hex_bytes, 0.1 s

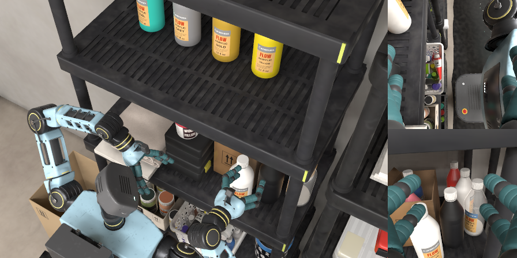R 138 1233 767, 58 6 81, 81 3 -59, 63, tips 19 -40 131, 19 40 131, -19 40 131, -19 -40 131. L -142 1365 869, 61 70 -37, -54 3 -84, 112, tips 19 66 131, 19 -66 131, -19 -66 131, -19 66 131. Camera 2593, -1 79 61, 100 2 0

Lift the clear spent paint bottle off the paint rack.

7878087FC8008008006E68008008008008008008008008008008008007AF802855800800800000800800800800800800800800800800800800
